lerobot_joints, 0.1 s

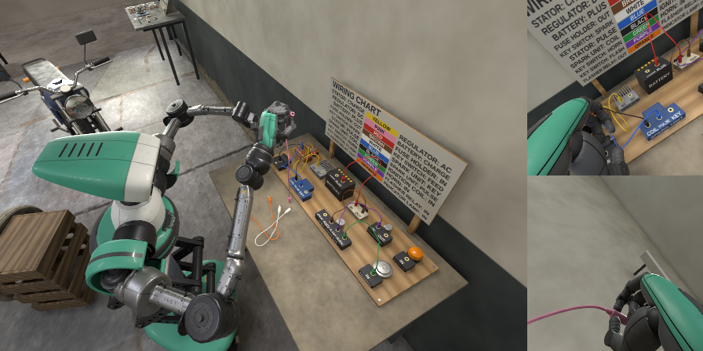R joints 108 36 -69 104 -2 -19 51, 573 55 553, 91 42 0, -27 58 77, 0, tips 18 37 105, 19 57 107, 6 45 62, -10 43 56, -22 42 51. L joints 125 76 -98 113 78 -72 57, 533 304 221, 4 -17 -98, -97 -25 1, 11, tips 18 -28 107, 18 -66 108, 6 -43 74, -10 -40 66, -21 -39 60. Torso joints 205. Base. Camera 449 -583 984, 2 70 -72, 99 -12 -8
{"right_j1.pos": 108.1, "right_j2.pos": 36.3, "right_j3.pos": -68.6, "right_j4.pos": 103.7, "right_j5.pos": -2.3, "right_j6.pos": -19.1, "right_j7.pos": 51.0, "right_grip.pos": 0, "right_thumb_x.pos": 17.6, "right_thumb_y.pos": 36.7, "right_thumb_z.pos": 105.3, "right_index_x.pos": 18.8, "right_index_y.pos": 56.9, "right_index_z.pos": 107.4, "right_middle_x.pos": 6.4, "right_middle_y.pos": 45.3, "right_middle_z.pos": 62.4, "right_ring_x.pos": -10.0, "right_ring_y.pos": 42.9, "right_ring_z.pos": 56.1, "right_little_x.pos": -21.9, "right_little_y.pos": 41.8, "right_little_z.pos": 50.7, "left_j1.pos": 124.6, "left_j2.pos": 76.3, "left_j3.pos": -98.3, "left_j4.pos": 113.1, "left_j5.pos": 77.9, "left_j6.pos": -72.4, "left_j7.pos": 56.7, "left_grip.pos": 12, "left_thumb_x.pos": 17.6, "left_thumb_y.pos": -28.4, "left_thumb_z.pos": 106.6, "left_index_x.pos": 17.8, "left_index_y.pos": -65.9, "left_index_z.pos": 108.0, "left_middle_x.pos": 6.2, "left_middle_y.pos": -43.4, "left_middle_z.pos": 74.5, "left_ring_x.pos": -9.7, "left_ring_y.pos": -40.2, "left_ring_z.pos": 66.4, "left_little_x.pos": -21.5, "left_little_y.pos": -39.0, "left_little_z.pos": 59.5, "t1.pos": 204.8, "forward.pos": 0.0, "left.pos": 0.0, "turn_left.pos": 0.0}

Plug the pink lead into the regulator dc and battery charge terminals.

{"right_j1.pos": 115.3, "right_j2.pos": 35.5, "right_j3.pos": -71.4, "right_j4.pos": 99.5, "right_j5.pos": 4.1, "right_j6.pos": -17.8, "right_j7.pos": 49.8, "right_grip.pos": 0, "right_thumb_x.pos": 19.5, "right_thumb_y.pos": 51.8, "right_thumb_z.pos": 98.0, "right_index_x.pos": 22.5, "right_index_y.pos": 39.0, "right_index_z.pos": 94.4, "right_middle_x.pos": 6.5, "right_middle_y.pos": 45.3, "right_middle_z.pos": 62.3, "right_ring_x.pos": -10.1, "right_ring_y.pos": 43.1, "right_ring_z.pos": 56.0, "right_little_x.pos": -21.6, "right_little_y.pos": 41.8, "right_little_z.pos": 50.6, "left_j1.pos": 121.3, "left_j2.pos": 78.4, "left_j3.pos": -97.0, "left_j4.pos": 116.8, "left_j5.pos": 81.4, "left_j6.pos": -63.0, "left_j7.pos": 62.3, "left_grip.pos": 12, "left_thumb_x.pos": 17.6, "left_thumb_y.pos": -28.3, "left_thumb_z.pos": 106.6, "left_index_x.pos": 17.8, "left_index_y.pos": -66.0, "left_index_z.pos": 108.1, "left_middle_x.pos": 6.2, "left_middle_y.pos": -43.4, "left_middle_z.pos": 74.6, "left_ring_x.pos": -9.7, "left_ring_y.pos": -40.2, "left_ring_z.pos": 66.5, "left_little_x.pos": -21.2, "left_little_y.pos": -39.4, "left_little_z.pos": 59.8, "t1.pos": 204.8, "forward.pos": -0.1, "left.pos": 0.1, "turn_left.pos": 0.0}
